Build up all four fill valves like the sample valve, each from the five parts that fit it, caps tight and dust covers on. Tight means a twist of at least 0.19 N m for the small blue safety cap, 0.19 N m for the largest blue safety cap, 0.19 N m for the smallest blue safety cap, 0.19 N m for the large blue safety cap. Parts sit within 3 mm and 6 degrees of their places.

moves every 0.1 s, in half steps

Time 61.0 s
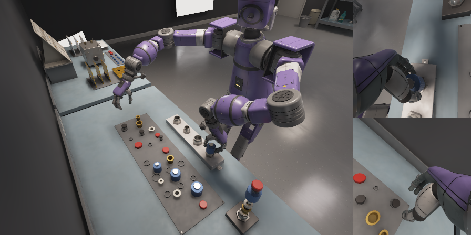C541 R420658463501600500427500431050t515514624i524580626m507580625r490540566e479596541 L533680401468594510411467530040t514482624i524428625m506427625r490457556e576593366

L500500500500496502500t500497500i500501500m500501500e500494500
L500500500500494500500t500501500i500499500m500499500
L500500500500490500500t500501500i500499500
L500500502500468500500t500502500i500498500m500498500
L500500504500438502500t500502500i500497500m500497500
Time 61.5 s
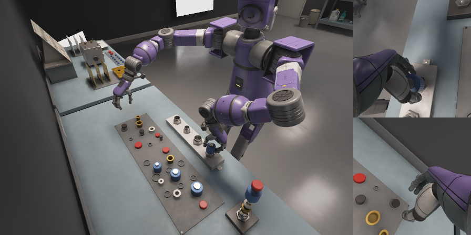C541 R420658463501600500427500431050t515514624i524580626m507580625r490540566e479596541 L533680401467594506408466518044t514484625i524426625m506425625r490457556e576593366

L501500506500412502500t500504500i500495500m500495500r500501502e512510495
L499500506502396500500t501502500m500496500r500501505
L497500506502390500500t501500500i500497500r500501505
L497500506500386500500r500501505e525508492
L496500504500388500500r500501504
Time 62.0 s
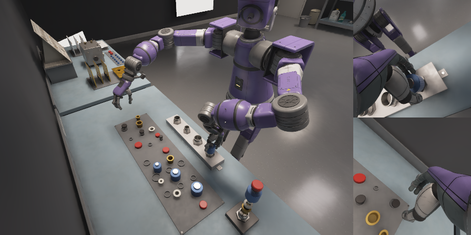C541 R420658463500600500427500431050t515514624i524580626m507580625r490540566e479596541 L533680402476594476432466436051t515487625i524420625m506420625r490458562e581596364

L494500503500388502500r500502504e529502491
L494502503500388502500
L494500501500388500500
L494500499500388500500r500500501e532500493
L494500499500390502500
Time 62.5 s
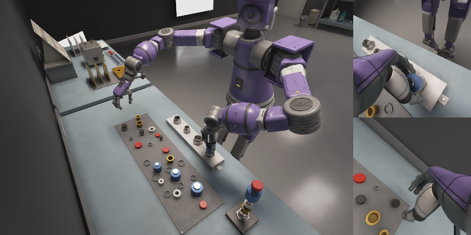C541 R420658463500600500427500431050t515514624i524580626m507580625r490540566e479596541 L533680402508594466522465409051t515486625i524420625m506420625r490460566e589597362

L494500497500386502500
L496500496502384500500
L495498494500386500500e524504496
L497500494500386500500
L497500494500388502500
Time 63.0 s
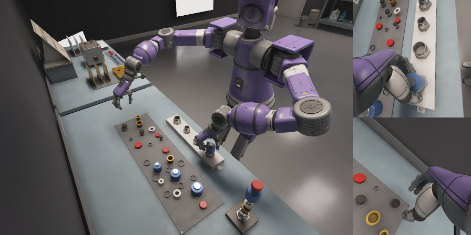C541 R420658463501600500427500431050t515514624i524580626m507580625r490540566e479596541 L532680402534594490590465474051t515486625i524420625m506420625r490460566e596598361

L499500494500386502500
L501500494500384500500e498518502
L503500494500384500500
L504500496500386500500
L504502498500388500500e476520506
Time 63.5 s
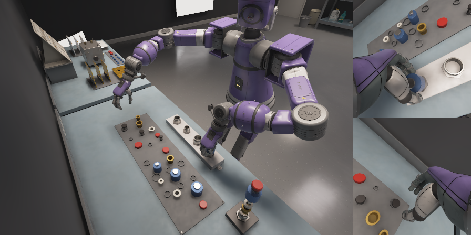C541 R420658463501600500427500431050t515514624i524580626m507580625r490540566e479596541 L532679401524594525566465566051t515486625i524420625m506420625r490460566e596604362

L506502497498388500500
L506500497498390500500
L506500499500402500500e475520510
L506500501500422500500
L502500502500456498500
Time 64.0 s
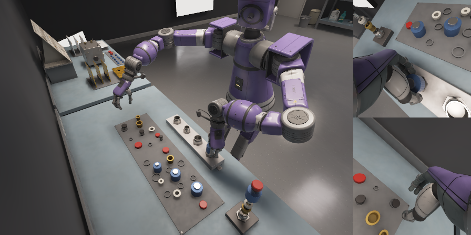C541 R420658463500600500427500431050t515514624i524580626m507580625r490540566e479596541 L533680401497594534493466594051t515486625i524420625m506420625r490460566e590610364

L500500500500484498500
L500500500500498500500
hold
Lt500497500i500503500m500503500
L500500500500502500500t500495500i500505500m500505500
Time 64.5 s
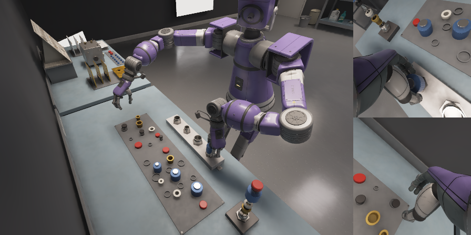C541 R420658463500600500427500431050t515514624i524580626m507580625r490540566e479596541 L533680401493594533481466592050t515486625i524421625m506421625r490460566e589610364

Lt500495500i500505500m500505500
L500500500500504500500t500500499i500505500m500505500
Lt500501500i500505500m500505500
L500500498500504500500i500501500m500505500
Lt501487498i499505499m500505498r500500499
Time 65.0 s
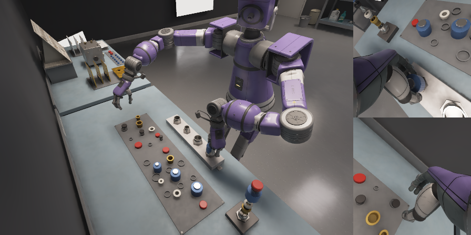C541 R420658463501600500427500431050t515514624i524580626m507580625r490540566e479596541 L533680401494594533483466593043t515485625i524427626m506428626r490460566e590610364

L498500502500504500500t502473494i498511497m500509496r500500497
L498500502500506500500t503463489i498516496m500514494
L498500500500520500500t502474493i499512497m500511496r500500497
L496500498502538500500t502476494r500500497
L496500498502554500500t502473493i498514497m500513496
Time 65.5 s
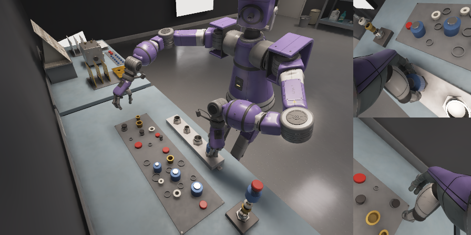C541 R420658463500600500427500431050t515514624i524580626m507580625r490540566e479596541 L533680401500594533498467594039t515481624i524428625m506427625r490460562e590609364

L494500501502570500500t503469491i498515496m500515495r500500497e517480492
L494500501502592500500t503467490i498516496m499516494
L494500503502608500500t503471492i498514497m500514495r500499497e525474490
L494500505502616500500t503473493m500513496
L497500506502618500500t503471492m500514496r500499498
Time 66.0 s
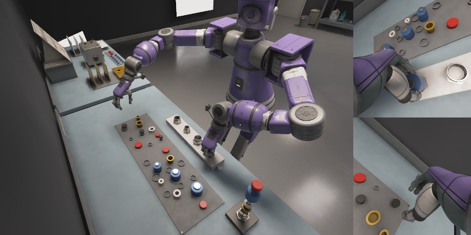C541 R420659463501600500427501431050t515514624i524580626m507580625r490540566e479596541 L532680401526594521570467563039t515481624i523428625m506427625r490459558e595604362

L497500506502616498500t502473493i499514497m500513496r500499498e514474495
L499500508502614498500t502474494i499513497r500499499
L501502508502618498500t501476494m500512496r500498499
L503500508502616498500t501474493m500513496
L505500508500614498500t501478495i499511498m500511497e476480500
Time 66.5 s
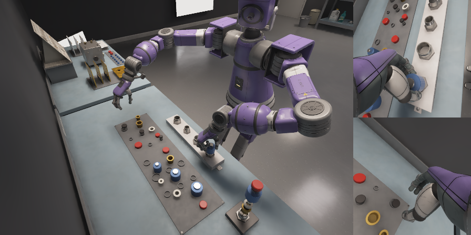C541 R420659463501600500427501432050t515514624i524580626m507580625r490540566e479596541 L532680402531594488588466467039t515481624i524427625m506427625r490457556e596599361

L507502505500616498500e470480503
L506502503500616496500
L508502503498618496500t502474494i498513497m500513496
L510502501498620498500t502478495i498512497m500512496
L510500499498618498500t502474494i498513497m500513496e465498507
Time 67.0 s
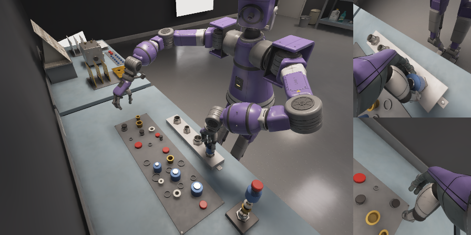C541 R420659463501600500427501432050t515514624i524580626m507580625r490540566e479596541 L532680402504594466512466407039t515481624i524427625m506427625r490456555e589596362

L510502497498618498500t503471492i499515497m500515495e461494510
L508502495498612498500t503468490i499517496m500516494e463494509
L506500495498600498500e469494509
L505500493498584500500i498516496
L503500494496578500500t504468490
